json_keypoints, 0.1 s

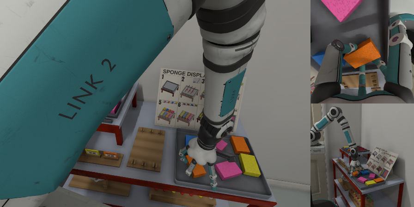R 456 -241 45, 5 4 -100, -51 86 0, 54, tips 0 -34 146, 95 -31 143, 21 29 146, -21 28 146, -95 -31 143. Base. Camera 99 -156 596, 76 20 -62, 29 -96 5
{"arm": {"points": [449.6, -244.8, 164.3, 474.6, -272.3, 44.4, 437.1, -208.9, 44.7], "thumb": [0.0, -34.0, 146.3], "index": [95.4, -30.5, 142.6], "middle": [20.9, 28.7, 146.1], "ring": [-20.6, 28.4, 146.1], "little": [-94.6, -30.7, 142.6]}, "base": [0.0, 0.0, 0.000]}

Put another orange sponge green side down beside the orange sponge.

{"arm": {"points": [449.9, -244.3, 182.5, 470.8, -265.2, 62.6, 441.2, -215.0, 62.9], "thumb": [0.0, -31.0, 145.2], "index": [95.0, -30.6, 142.0], "middle": [19.0, 26.7, 145.1], "ring": [-18.4, 25.0, 144.8], "little": [-93.5, -30.3, 143.2]}, "base": [0.1, 0.1, 0.000]}
